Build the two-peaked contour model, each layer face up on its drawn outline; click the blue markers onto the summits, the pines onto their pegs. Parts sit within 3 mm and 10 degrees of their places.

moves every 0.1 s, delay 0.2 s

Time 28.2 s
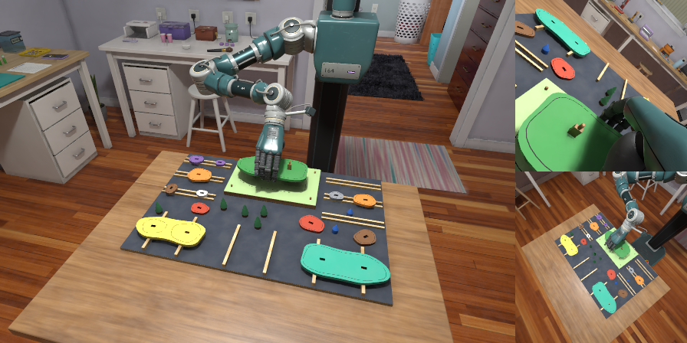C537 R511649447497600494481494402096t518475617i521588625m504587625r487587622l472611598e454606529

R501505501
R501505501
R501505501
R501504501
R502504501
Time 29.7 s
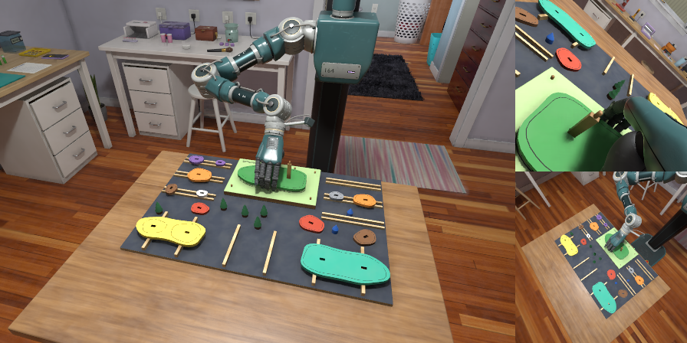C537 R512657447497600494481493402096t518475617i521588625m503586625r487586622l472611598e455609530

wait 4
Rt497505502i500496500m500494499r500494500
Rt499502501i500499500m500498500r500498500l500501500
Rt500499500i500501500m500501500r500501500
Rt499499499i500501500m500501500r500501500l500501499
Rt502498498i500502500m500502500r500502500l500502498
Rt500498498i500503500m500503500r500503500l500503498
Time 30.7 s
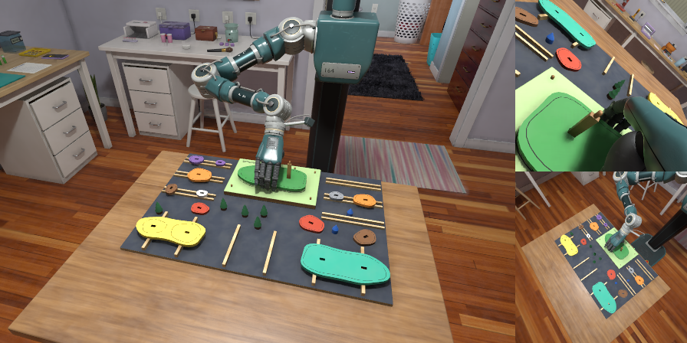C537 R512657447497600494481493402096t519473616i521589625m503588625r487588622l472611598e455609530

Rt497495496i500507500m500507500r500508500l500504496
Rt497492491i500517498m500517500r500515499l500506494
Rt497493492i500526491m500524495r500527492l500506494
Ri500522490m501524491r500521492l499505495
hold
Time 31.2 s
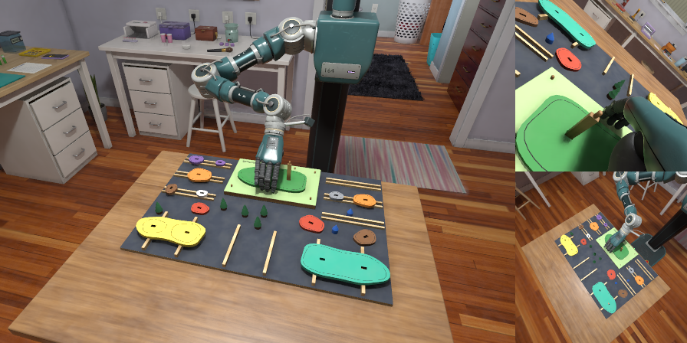C537 R511657447497600494481494402096t517467611i522598625m503596625r487596622l472614595e455609530

Rr500507496l500500499
Rt500501501l500500501
Rt500502502
Rt500503503
Rt500504504
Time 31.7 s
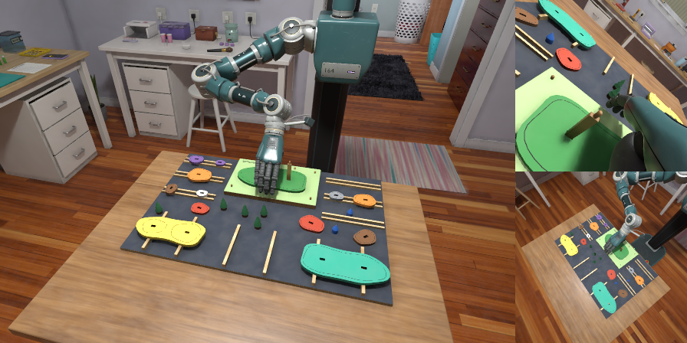C537 R512657447497600494481494402096t516464606i522620615m504620616r487620613l472617593e455609530

Rt499503504
Rt499504503
Rt500504503
Rt500505503
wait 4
R501497500t500501501i499499500m500501500r500498502l500498502
R501494500t500504502i499497502m500499501
R501487501t500511505i499493503m500497501
R501481501t501518507i500490505m500494502
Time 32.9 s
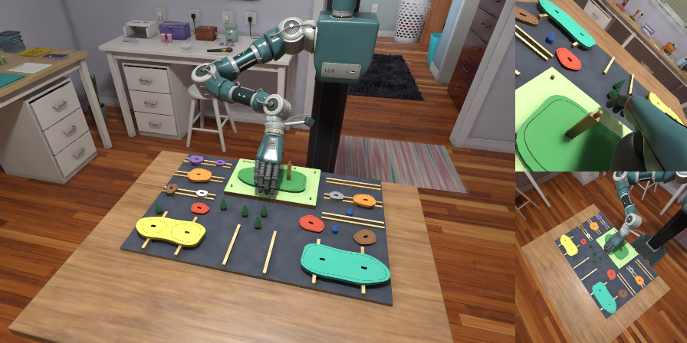C537 R511657447497600494481494402096t515474615i521620615m504620616r487621613l472617593e455609530

R501474500t501516506i500491504m500494502
R501469500t500493497i500504499m500502500
R501462501t500486495m500503500
R502458499
R507462489
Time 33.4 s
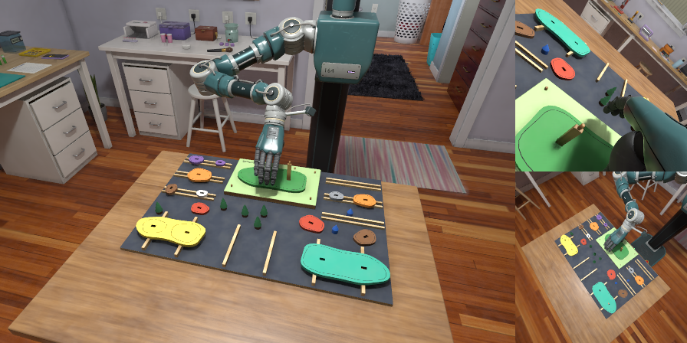C537 R511647447497600494481493402096t516490622i521610620m504615618r487619615l472615594e454606528

R513472476t500498499e510494470
R519485465500501500500
R521495459499501500500
R523501457499501500500
R523501457498501500500
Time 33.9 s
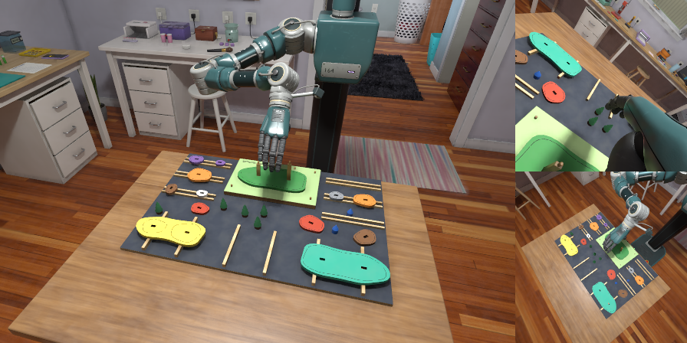C537 R515631438497600494480493402096t516476617i521617618m504618618r487619615l472615594e458602516

R523501457498501500500
R523500457498502500500
R522501457e530497469
R522501457498501501500e530495470
R521501457498501501500
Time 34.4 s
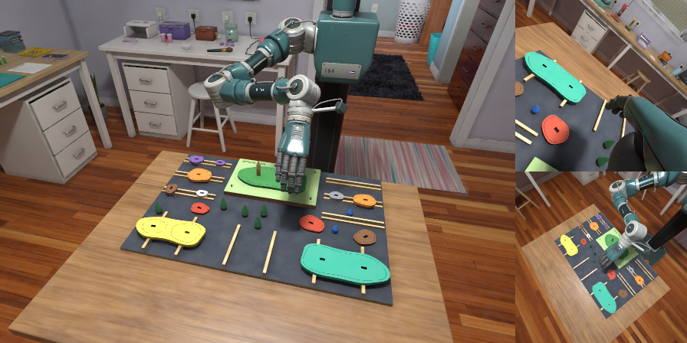C537 R527631416498600493478492403096t516476616i521617618m504618618r487619615l472615594e473605497

R522501457497502500500
R521501457
R521502457498501500500
R521503457498501501500
R521505458
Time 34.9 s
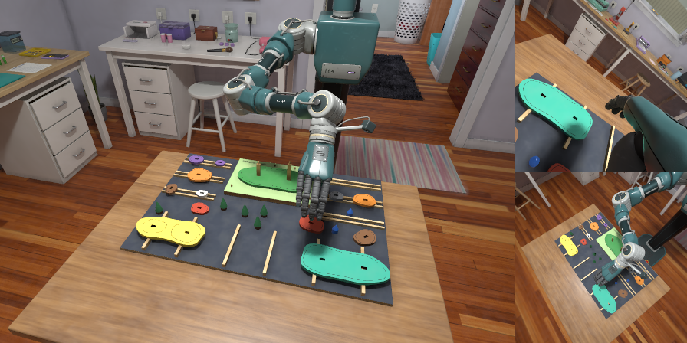C537 R538632393497600491476490403096t516476616i521617618m504618618r487619615l472615594e490603483

R519513460498501500500
R516519463498501500500
R511524472
R508525480e533495494
R504524488e524494496
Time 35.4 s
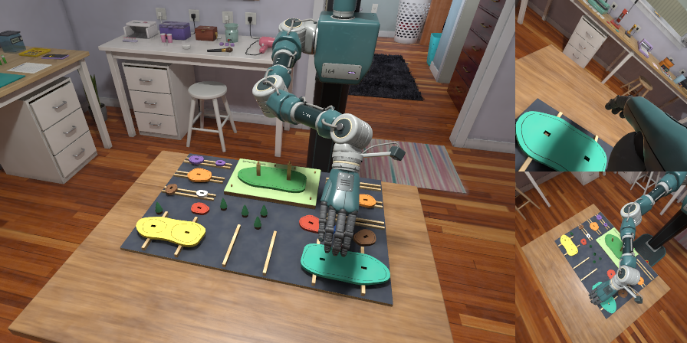C537 R547637372497599490475490404096t516476616i521617618m504618618r487619615l472615594e513599473

R503520492e519494497
R501514496e513498498
R501508498e510499499
R500503500e506499499
R500501501
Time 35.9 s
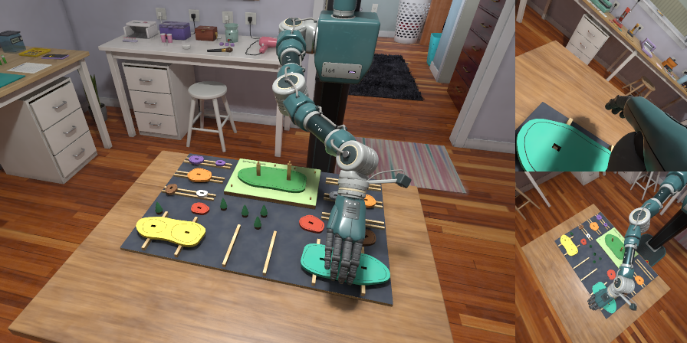C537 R550648365496599489475489404096t516476616i521617618m504618618r487619615l472615594e524597471

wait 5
R500500502
hold
hold
hold
R501501502t500505502i500496502m500495503r500495503l500496503
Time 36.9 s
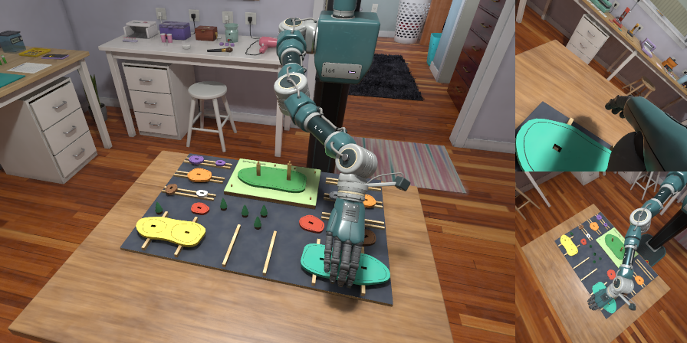C537 R549649364496599489475488404096t516476616i521617618m504618618r487619615l472615594e525596471

R501503502t500506502m500498500
R501507502t500501501i500497502m500498501r500497502l500499501e504499499
R501509502t500502501r500499500l500499501e506499499
R500512501t500508503i500496502m500497502e508503500
R501514501t500501501i501499501m500498502e511506501
R501515502t500504501i500496501m500499500e511507501
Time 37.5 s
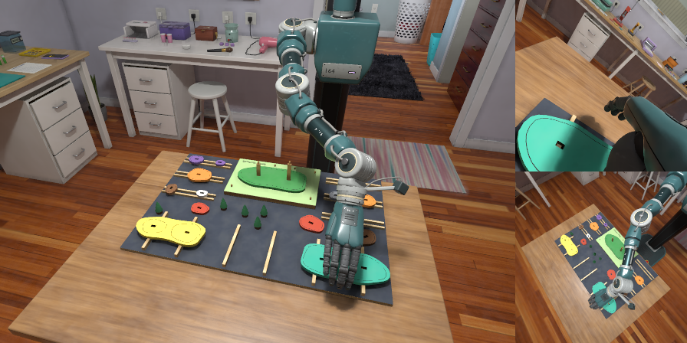C537 R550652364496599489475488404096t515480619i521613620m504616620r487614617l472612597e525596471

R501511502t500496499i500502499m500500501
R500510502i500502499
R500505502
R501501502
hold
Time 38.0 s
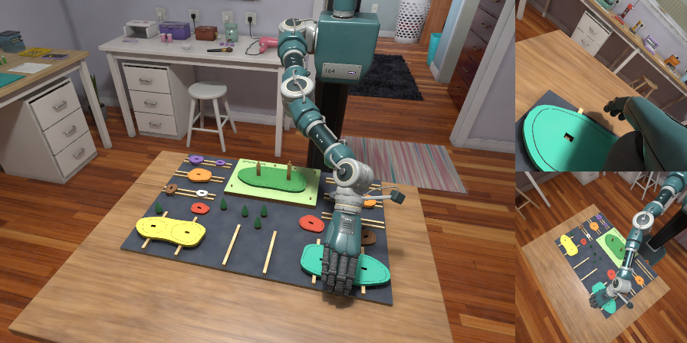C537 R549659364497599489475489404096t515481619i521613620m504614621r487614617l472611597e529599471

R501499502
hold
Ri500496502m500493503r500495503
Ri501490503m499490502r499490503
Rm499490502r498490503
Ri503490503m498491502r496490503
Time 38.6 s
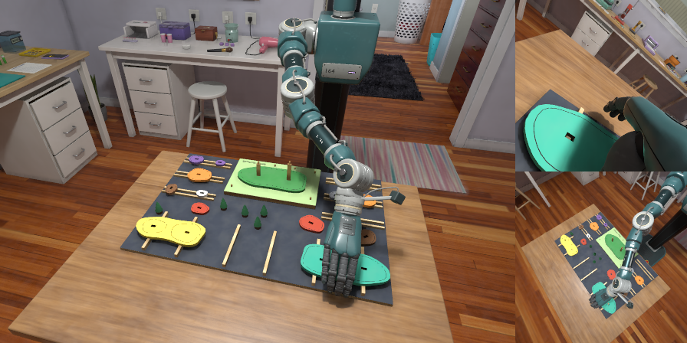C537 R550659364496599489475488404096t515480619i521612620m504612622r487613618l472611597e529599471

Ri502490502m499493502r498490502
Ri501490502m500493502r499490502
Ri500490501m500492501r500490501
Ri499492501m500492501r500490501
Ri499493501m500492501r501490500
